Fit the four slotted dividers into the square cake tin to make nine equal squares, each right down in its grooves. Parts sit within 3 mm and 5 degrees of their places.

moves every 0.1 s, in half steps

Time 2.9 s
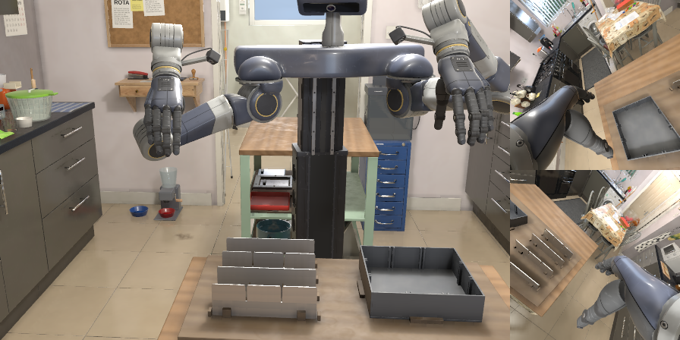C516 R460566526500600500507500400096t515488623i521606624m504606625r487607622l472604602e438579589 L595554495500600500492500600096t515512623i521394624m504394625r487393622l472396602e648545559

R503498504 L503498504
hold
Ri501500500r500489501l500498501
Ri502500500m501500500r500458494l502476507
Ri502500500m502500500r502437467l506446496
Rr503451448l507440468
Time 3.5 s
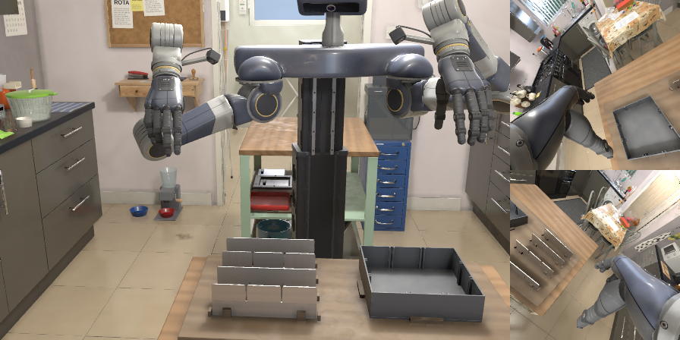C516 R461566526500600500507500400096t515488623i523605624m505606625r489549601l476561605e438579589 L595554495500600500492500600096t515512623i521394624m504394625r487393622l472396602e648545559

Rl505463455
Rl501490466
Rl500500486
Rt500501500i500498501m500499500r500500495l500501494
R510504498t500509501i500488501m500491500e498498502 L513500504
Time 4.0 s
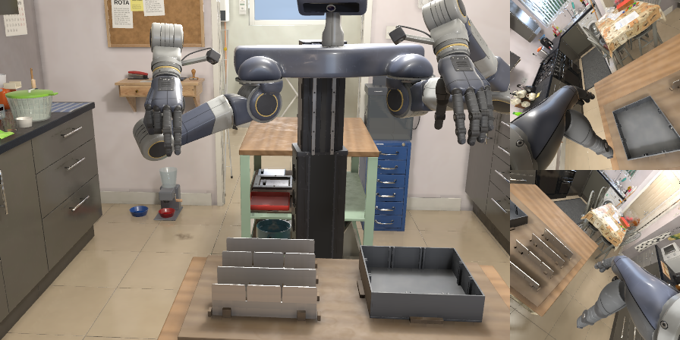C516 R461566526500600500507500400096t515489623i523604625m506605625r490540568l478539561e438579589 L595554495500600500493500600096t515512623i521394624m504394625r487393622l472396602e648545559

R521516494498502500500t500511501i500486501m500488500e497500509 L531500505
R539530489498504500500t500514501i501489500m500488500e492498522 L548500506
R556544484496506501500t500513500i501490500m500488500e489492528 L556498507
R566554481496508501500t500513500i500489500m501488500e496500513 L560500508
R571560478496508499500t500513500i500489500m501488500e508516490 L560500508
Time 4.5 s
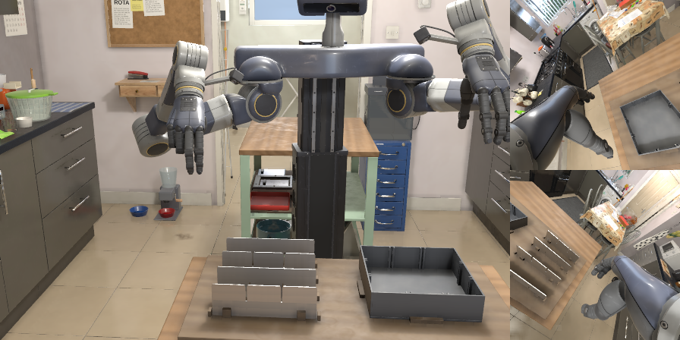C516 R474578521500600498502498400059t515510624i524582626m506585625r490540566l479539560e436578594 L608554496500600500493500600096t515512623i521394624m504394625r487393622l472396602e656547563

R573562475496508499500t500512500i500489500m500488500 L560500506
R573560475496508501500t500510500i500488500m500488500 L560500504
R573560475496508501500t500509500i500488500m500488500 L560498506
R573560475496508499500t500509500i500493500m500495500 L560498508
R573562475496506499500t500503500i500496500m500495500 L558498508
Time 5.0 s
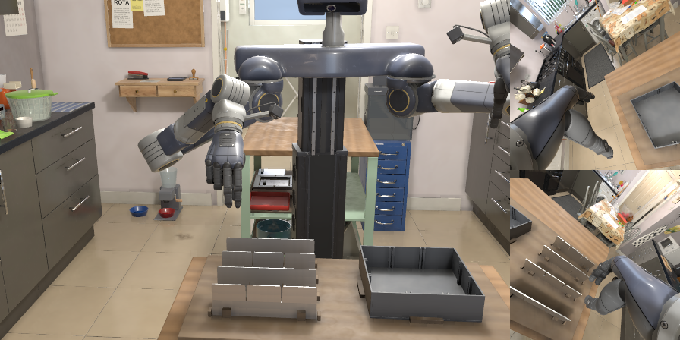C516 R494595513500600495494495400027t515525625i524567626m506569625r490540566l479539560e442586585 L625554497500600500493500600096t515512623i521394624m504394625r487393622l472396602e663550570

R573562477494506501500t500503500m500496500e532524460 L554498507e522504523
R569562478496508501500t500503499i500497499m500497499e530522462 L539500505
R561562479496508501500t501514497i499493498m500494498r500501498l500501498e531528468 L523500504
R544560484t500501500i500500499m500499500r500501500l501500500e533538482 L511500502
R523552494498502500500t500498501i500502501m500501501e524540500 L503498504
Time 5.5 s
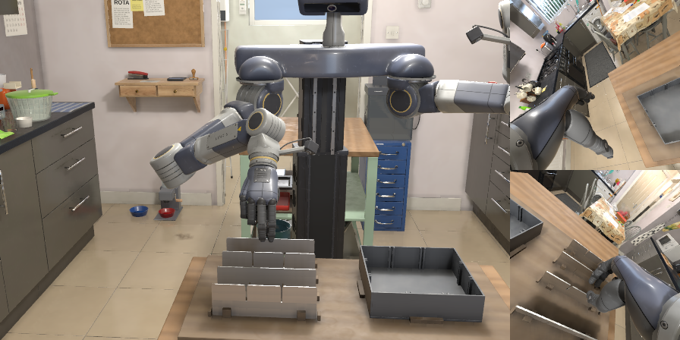C516 R509612507499600492489492401016t515532623i523563624m506564625r490540566l479539559e451594576 L633554498500600500493500600096t515512623i521394624m504394625r487393622l472396602e667551574

R508536501r500500501l500500501
R500518502
R498506502
R500502502
hold
hold
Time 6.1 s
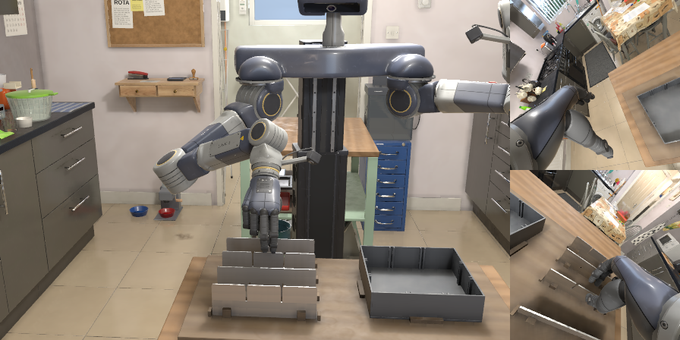C516 R510616507499600492489492401021t515529624i524565626m506565625r490540566l479539560e453598578 L632554498500600500492500600096t515512623i521394624m504394625r487393622l472396602e667551574

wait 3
R499498504 L499498504
hold
R499498504
hold
hold
R500516500t500506500i500494500m500495500
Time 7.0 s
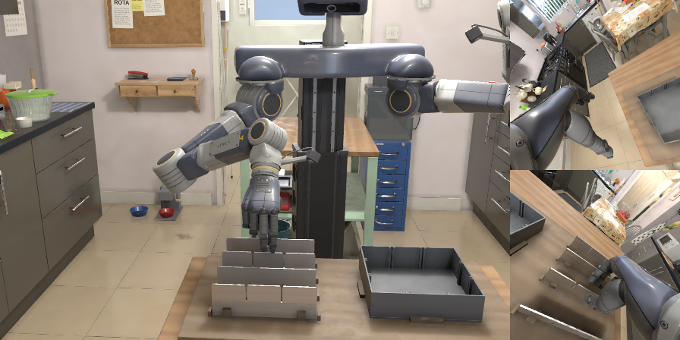C516 R510616507499600492489492401021t515529624i524565626m506565625r490540566l479539560e452598578 L632554498500600500492500600096t515512623i521394624m504394625r487393622l472396602e667551574

R500532498
R500532498t500506500i500493500m500495500
R498526500t500505500i500493500m500495500
R498518502500502498500t500505500i500493500m500495500
R500512502t500505500i500493499m500494500
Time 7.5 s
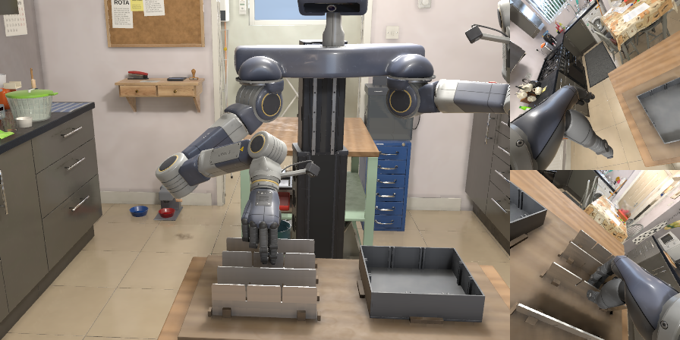C516 R510623507499600492489492401005t515536625i524556626m506558626r490540566l479539560e453602582 L632554498500600500492500600096t515512623i521394624m504394625r487393622l472396602e667551574

R500506502t500505500m500494500
Rt500502499m500499499
Rt500506497i499496498m500499498r500500499l500500499
Rt501510496i498494498m499497498r500500497l500500497
Rt501512496i498494498m499496498l501500497
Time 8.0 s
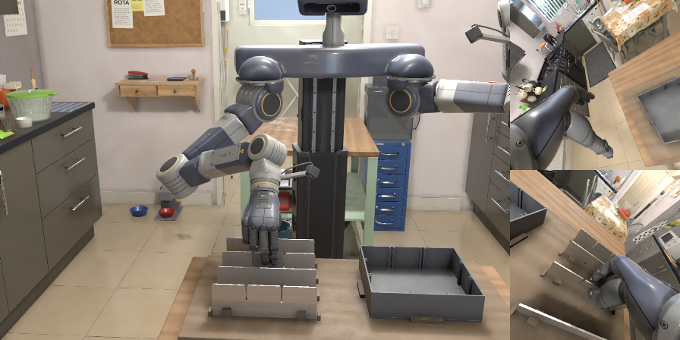C516 R510625507500600492488492401000t515539624i524552626m506553624r490540565l478539558e454603582 L632554498500600500492500600096t515512623i521394624m504394625r487393622l472396602e667551574

Rr500500497
Rr500500497l501501498
R498494502i498493497l501500498
R498488502r500500497l500500498
R500474502r500500497l500500498
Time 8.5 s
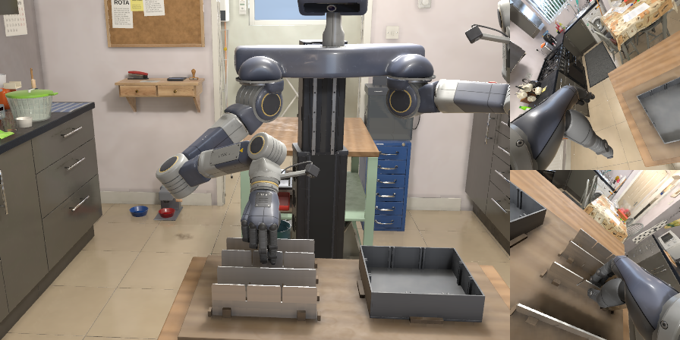C516 R510623507500600492488492401000t515539624i524551626m506553624r491540561l479540555e453602582 L632554498500600500492500600096t515512623i521394624m504394625r487393622l472396602e667551574

R502460502e494474479
R500440502r500501497l500501498e495462468 L501498504
R504424501e499458460
R526424500e512454443
R552436497500500502500t502511496i499494498r499501499l500501499
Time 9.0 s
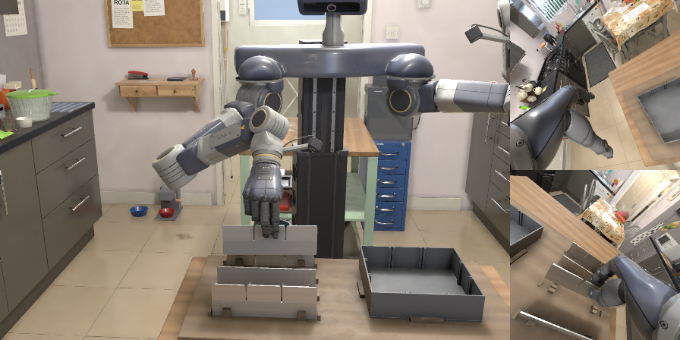C516 R512607507500600492488492401000t515540624i524551625m506553625r491541557l479541552e453593572 L632554498500600500492500600096t515512623i521394624m504394625r487393622l472396602e667551574

R579462497
R597486495500500502500
R603496494m500496498r500502499l500500499e575476430
R603498494498500502500e579476438
R603498494498500502500e586478445
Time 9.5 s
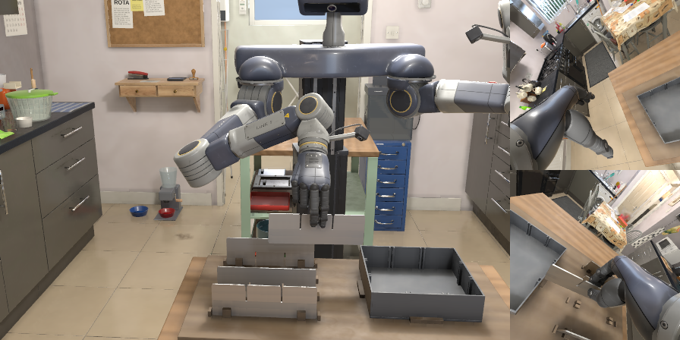C516 R537602504498600492488492401000t515540624i524551626m506553625r490543556l478542551e472585553 L633554498500600500492500600096t515512623i521394624m504394625r487393622l472396602e667551574

R603500494500500502500e589478452
R603498494500500502500e592480460
R601498495e596482469
R601498495498498500500e594480478
R601498495498498502500e593478484
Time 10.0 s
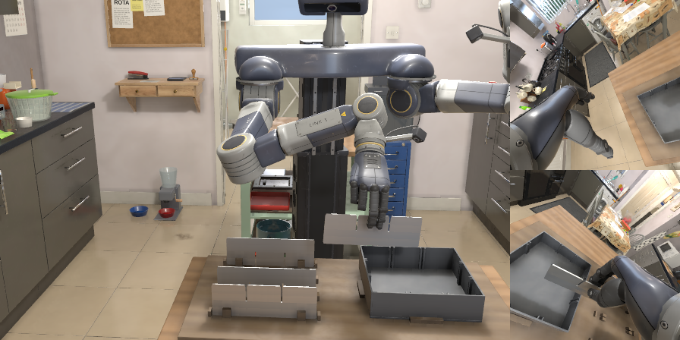C516 R563602503496600493488492401000t515540624i524551626m506553625r490544556l478542551e497579542 L633554498500600500492500600096t515512623i521394624m504394625r487393622l472396602e667551574

R591500496e588480491
R579504497e575484497
R552512497e549496502
R526520500
R508518501
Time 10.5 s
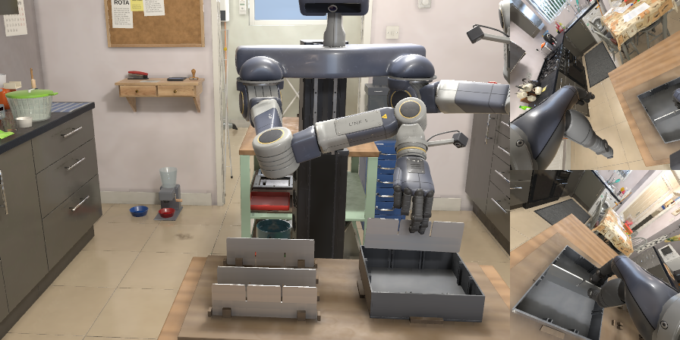C516 R585605501494600492489492401000t515540624i524551626m506553625r490544556l478542551e514576542 L633554498500600500492500600096t515512623i521394624m504394625r487393622l472396602e667551574

R500510502
hold
R496500503
hold
hold
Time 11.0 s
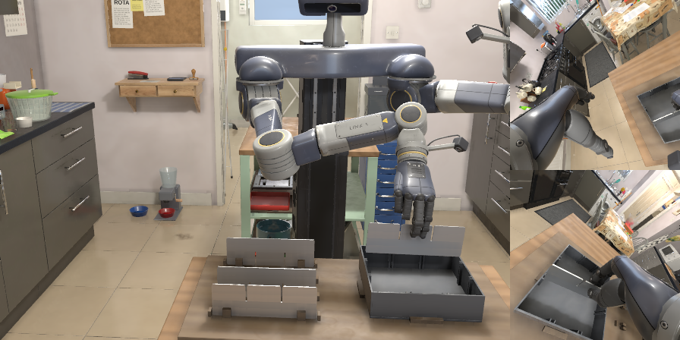C516 R585607501495600492489491401000t515540624i524551626m506553625r490544556l478542551e515577542 L633554498500600500492500600096t515512623i521394624m504394625r487393622l472396602e667551574

hold
hold
hold
hold
R496498503
Rt503511496i497493497
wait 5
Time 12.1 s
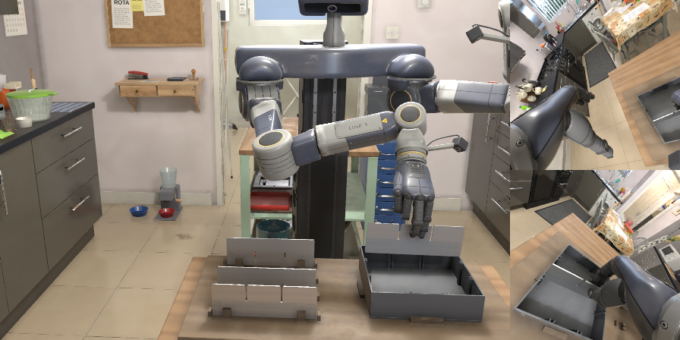C516 R585607501495600492489491401000t515540624i523551625m506553625r490544556l478542551e514577542 L633554498500600500492500600096t515512623i521394624m504394625r487393622l472396602e667551574

R498500502500504500500
R499502504498510500500
R499502506498510500500
R499504506500508500500
R498508502500506500500
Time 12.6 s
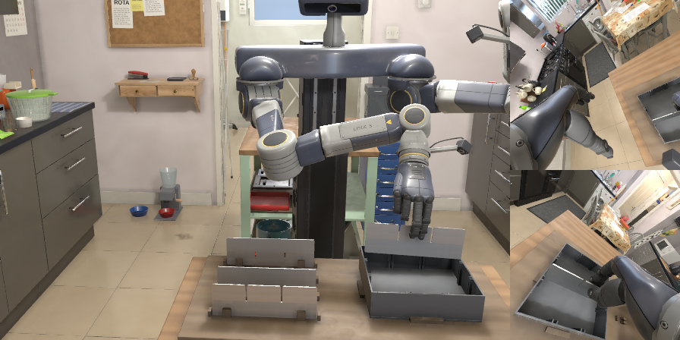C516 R585608502494599492482491402000t515540624i523551625m506553625r490544556l478542551e517578542 L633554498500600500492500600096t515512623i521394624m504394625r487393622l472396602e667551574

R498510502
R496512503
R498510502
R502506502
R504502501t502511497i499494498m500495498
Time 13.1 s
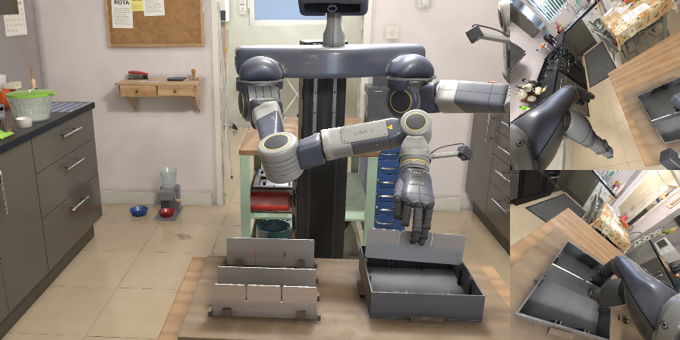C516 R585611501494599492481491402000t515540624i523551625m506553625r490544556l478542551e517579543 L633554498500600500492500600096t515512623i521394624m504394625r487393622l472396602e667551574

R502504502499500496500
R496506503499500494500
R492508503499500494500
R494510503499500494500
R494512503
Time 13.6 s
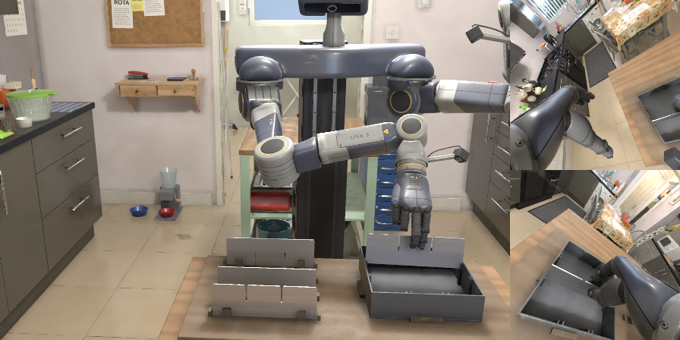C516 R585614501498600491481491402000t515540624i524551626m507553625r490544556l478542551e515582543 L633554498500600500493500600096t515512623i521394624m504394625r487393622l472396602e667551574

R494512503
hold
hold
hold
R496514501
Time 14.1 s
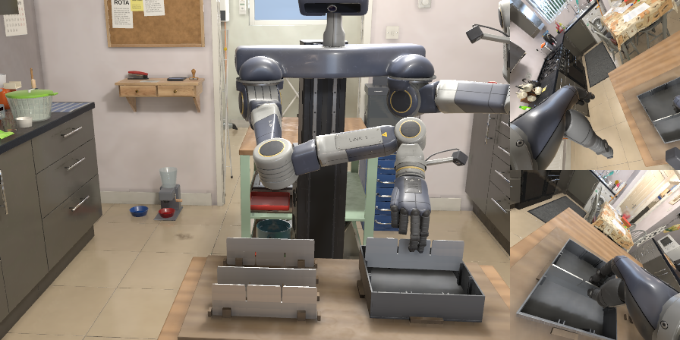C516 R585615502498600491481491402000t515540625i524551626m507553625r490544556l478542551e514583543 L633554498500600500492500600096t515512623i521394624m504394625r487393622l472396602e667551574

R496528501
R496534503e492510503
R496530503
R496522503
R496514503
